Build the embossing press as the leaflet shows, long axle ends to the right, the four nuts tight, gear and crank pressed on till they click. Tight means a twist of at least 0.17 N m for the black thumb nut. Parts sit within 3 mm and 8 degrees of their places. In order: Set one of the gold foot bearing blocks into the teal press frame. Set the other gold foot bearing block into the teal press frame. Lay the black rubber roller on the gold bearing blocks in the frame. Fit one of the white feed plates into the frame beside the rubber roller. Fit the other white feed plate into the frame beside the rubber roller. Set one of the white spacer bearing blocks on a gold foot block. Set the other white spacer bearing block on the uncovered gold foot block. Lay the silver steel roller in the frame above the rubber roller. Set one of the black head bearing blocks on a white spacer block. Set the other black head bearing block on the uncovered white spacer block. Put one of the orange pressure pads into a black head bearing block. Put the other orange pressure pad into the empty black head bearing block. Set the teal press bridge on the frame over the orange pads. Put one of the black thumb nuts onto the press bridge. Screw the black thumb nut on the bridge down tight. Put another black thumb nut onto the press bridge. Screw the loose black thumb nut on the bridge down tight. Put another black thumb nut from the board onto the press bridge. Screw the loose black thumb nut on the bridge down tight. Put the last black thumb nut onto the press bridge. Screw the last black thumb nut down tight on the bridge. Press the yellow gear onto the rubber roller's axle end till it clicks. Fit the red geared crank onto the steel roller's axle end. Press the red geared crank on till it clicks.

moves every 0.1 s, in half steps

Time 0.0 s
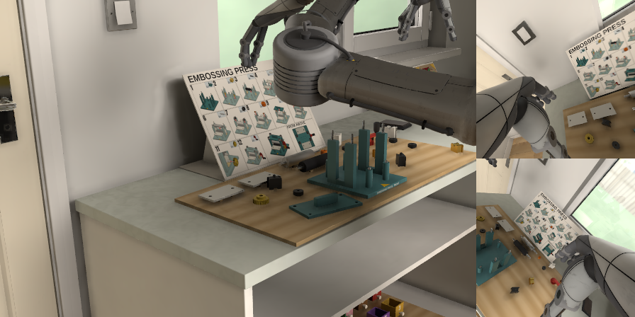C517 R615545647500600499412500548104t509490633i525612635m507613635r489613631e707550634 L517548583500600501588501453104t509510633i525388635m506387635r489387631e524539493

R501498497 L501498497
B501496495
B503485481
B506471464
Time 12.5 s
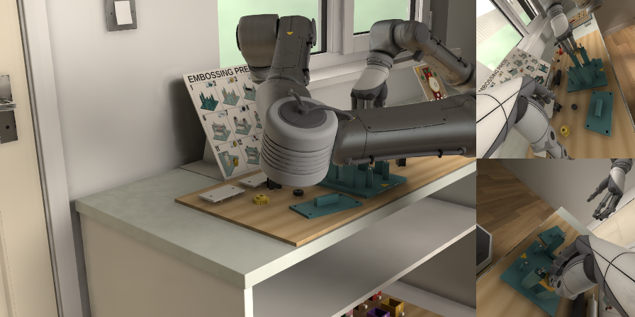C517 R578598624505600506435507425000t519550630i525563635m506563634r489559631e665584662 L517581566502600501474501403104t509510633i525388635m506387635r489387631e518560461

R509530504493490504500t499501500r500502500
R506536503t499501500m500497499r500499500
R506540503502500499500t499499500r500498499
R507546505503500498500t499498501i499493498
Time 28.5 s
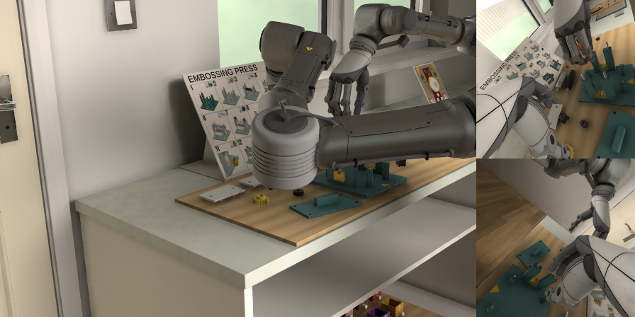C517 R564584611502600502427503432030t515527634i525574635m507574635r489575631e660549664 L524587586502600504499504400077t511496634i525403636m506403635r489402631e515567478

R580492581499522498500 L545524597508464502500t502489500i500511500m500511500r500511500
R582498577500522500500e604494523 L539524595508464502500t502489500i500511500m500511500r500511500
R583498579500522500500e610492517 L538524596508464502500t502489500i500511500m500511500r500511500
R584496581500522500500e607494509 L539524598507464505500t501491500i500505500m500505500r500505500
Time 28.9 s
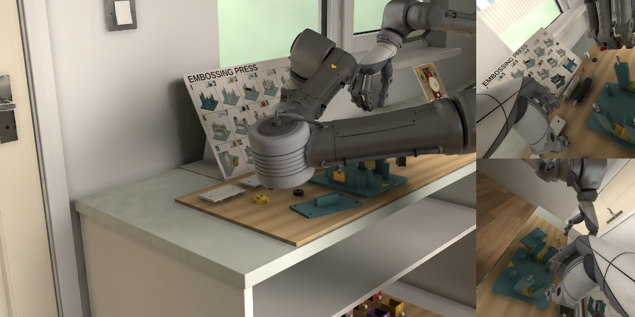C517 R579583627502600501418502443030t515527634i525574635m507574635r489575631e684547669 L532591605500600509523508403053t513484634i525415636m506415635r489414631e515575500

R581498580500522500500e603498502 L539528598507464505500t500498500i500505500m500505500r500505500
R577498580498522501500e599494495 L539528598507464505500t500498500m500503500
R574496579497522499500e593488489 L539528595507464505500m500501500
R576494578499522498500 L539526591506464506500t500491499i500506499m500503499
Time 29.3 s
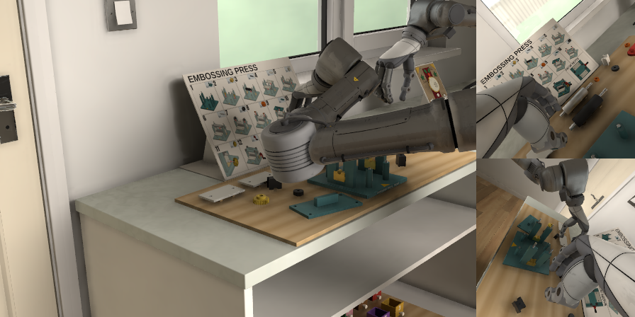C517 R597583645500600500409500458030t515527634i525574635m507574635r489575631e708545668 L540597626495599512548513413041t514478634i525421636m506421635r489421631e523581525

R571496570500520500500 L535524584506468506500t500499500i500501500m500501500
R562502559500518500500 L532524574505472504500t500497500i500502500m500502500
R544502544502514499500 L525518555505478504500t499503501i500497501m500499501
R529502529502508499500 L517512537504484502500i500498500
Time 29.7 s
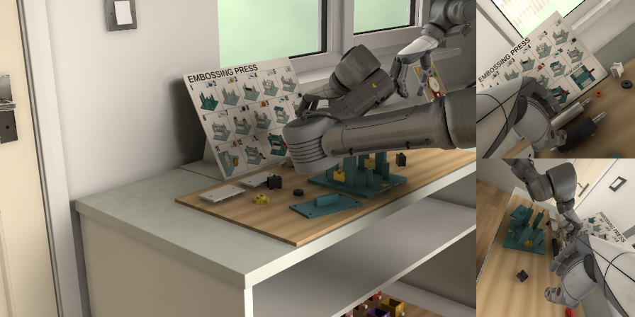C517 R612583661500600499404500473030t515527634i525574635m507574635r489575631e723543664 L548603645489599513567517428036t514475634i525424636m506422635r489421631e534584544

R514500513502504499500 L507506517
L502502503501498502500
hold
hold
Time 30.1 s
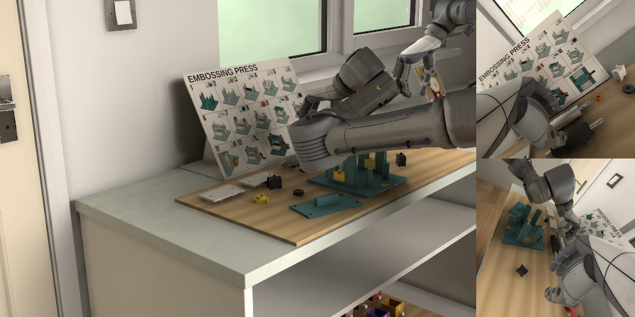C517 R614583663500600500403500475030t515527634i525574635m507574635r489575631e725543663 L549604648488598514569518430039t514477634i525422635m506422636r489421631e536584547

L501498497
hold
hold
R497496495
hold
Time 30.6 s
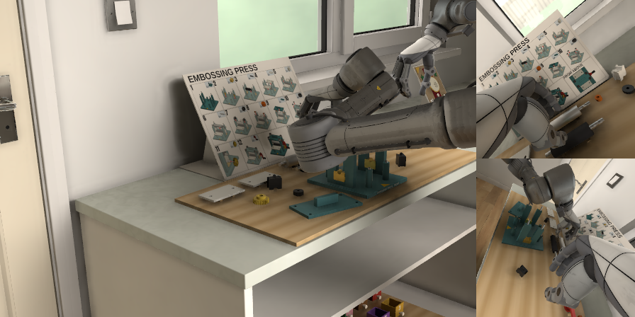C517 R614583663500600500403500475030t515527634i525574635m507574635r489575631e725543663 L549604648488598514569518430039t514477634i525422635m506422636r489421631e536584547

hold
R501498497
hold
Le490472499
Le475432494
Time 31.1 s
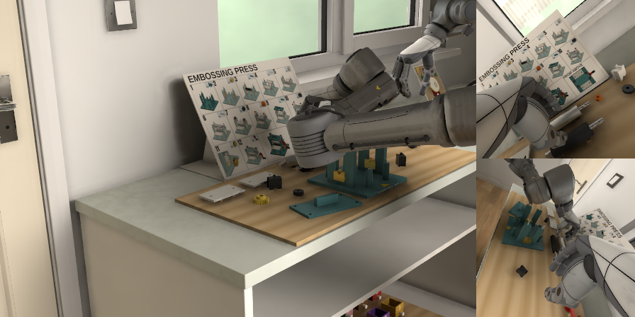C517 R614583663500600500403500475030t515527634i525574635m507574635r489575631e725543663 L549604648488598514569519430039t514477634i525422635m506422636r489421631e535582546

L501496497e472404491
Le478390494
Re497504502 Le487386498
Le498388501
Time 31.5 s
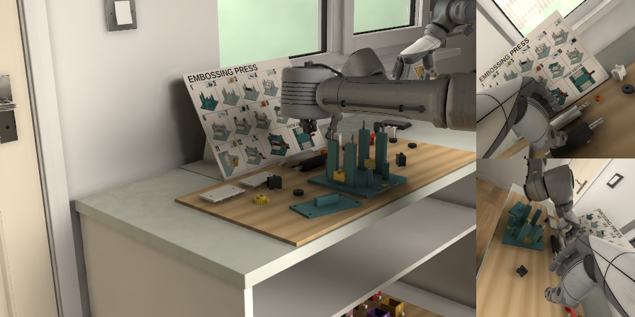C517 R614583663500600500403500475030t515527634i525574635m507574635r489575631e725543663 L549604648487598514569519430039t514477634i525422635m506422636r489421631e530559545

R501498497 Le510388506
Le517394506
L500496496e530394512
Le540398516
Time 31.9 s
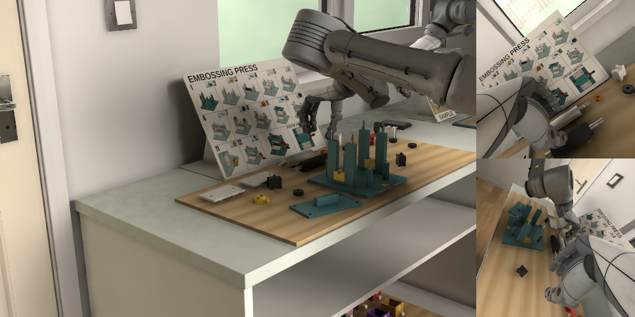C517 R614583663500600500403500475030t515527634i525574635m507574635r489575631e725543663 L549604648487598514569519430039t514477634i525422635m506422636r489421631e534535547

Le549406520
Le557410522
Le552432521
hold
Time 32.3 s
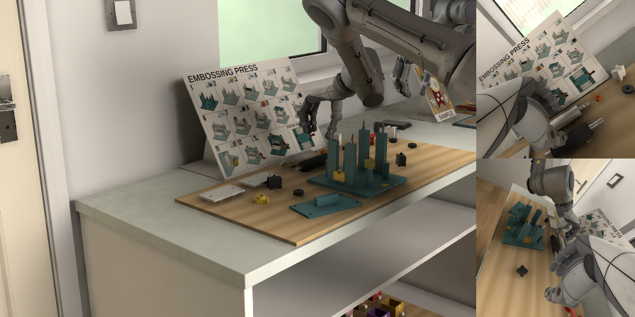C517 R614583663500600500403500475030t515527634i525574635m507574635r489575631e725543663 L549604648488598514569519430039t514477634i525422635m506422636r489421631e545516550

L498498497
hold
hold
L502514499e503512510
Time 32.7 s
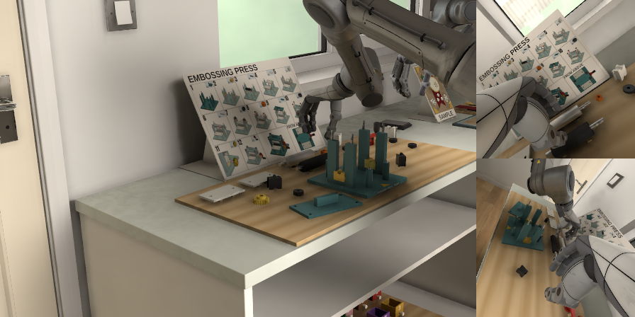C517 R614583663501600500403500475030t515527634i525574635m507574635r489575631e725543663 L549604647488598514569518430039t514477634i525422635m506422636r489421631e545515550

L503532498e499524514
L502536499e496530514
L499528498e497524511
L501514497
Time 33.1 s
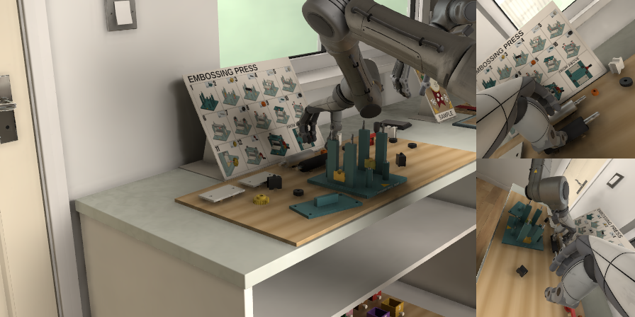C517 R614583663500600500403500475030t515527634i525574635m507574635r489575631e725543663 L549611648488598514569518430039t514477634i525422635m506422636r489421631e545520553

hold
hold
hold
L499520498
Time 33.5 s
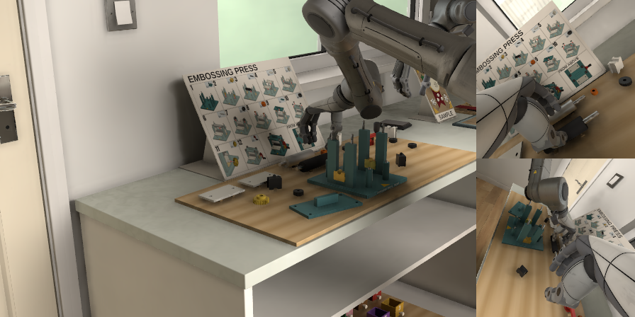C517 R614583663500600500403500475030t515527634i525574635m507574635r489575631e725543663 L549612648488598514569519430039t514477634i525422635m506422636r489421631e545520553

L499540498
L502542499
L502534499
L501528497e499526510
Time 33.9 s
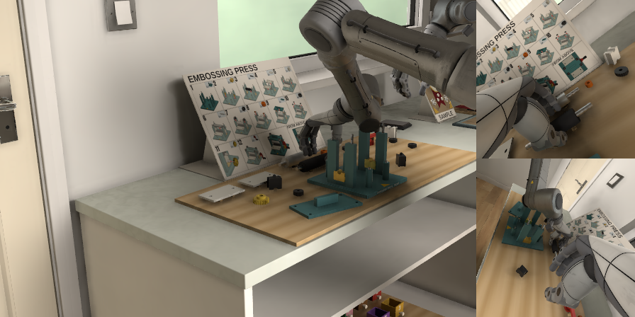C517 R614583663500600500403500475030t515527634i525574635m507574635r489575631e725543663 L549621648488598514569518430039t514477634i525422635m506422636r489421631e544527555

L500526496e501520509
L500516496
L501504497
hold
Lt500498500i500502500m500503500r500502500
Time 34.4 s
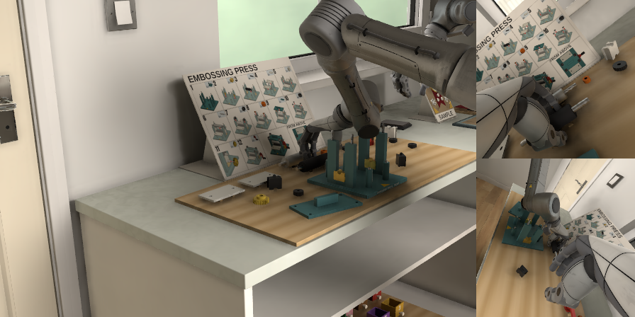C517 R614583663500600500403500475030t515527634i525574635m507574635r489575631e725543663 L549624648488598514569518430039t514476634i525422635m506422636r489421631e544529556

Lt501494500i500505500m500506500r500505500
Lr500505500
Lt501495500i500505500m500506500r500505500
Lt501495500i500501500m500500499r500505500
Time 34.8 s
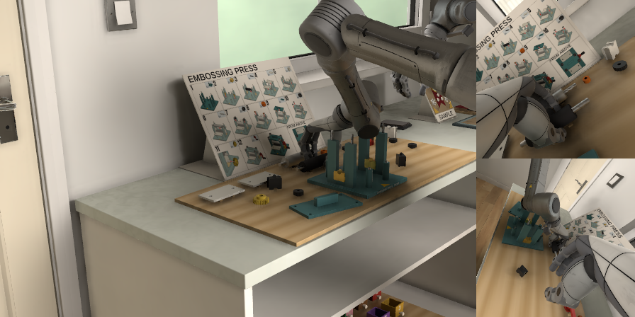C517 R614583663500600500403500475030t515527634i525574635m507574635r489575631e725543663 L549624648488598514569518430029t515471634i525426636m506426636r489426631e544529556

Lr500505500
Lt500497499i500503499m500503499r500501500
Lt501490497i499508498m500507499r500503499
Lt501483495i499512497m500509498r500504499
L501498497t501481494i499512497
Lt501481494r500504499
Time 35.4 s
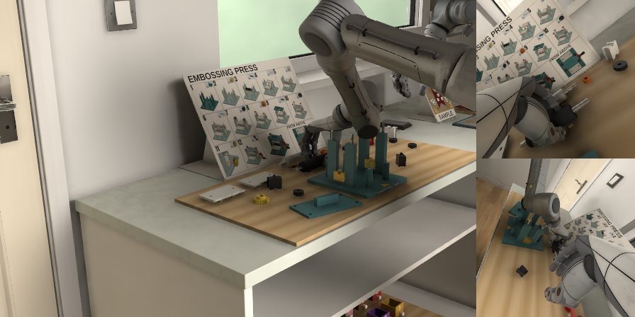C517 R614583663500600500403500475030t515527634i525574635m507574635r489575631e725543663 L549624648488598514569518430025t515469634i525428635m507428636r489428632e544529556

L501494497t501481494
L501478497t501481494
L500458496t501481494
L502436492t501481494e505456485
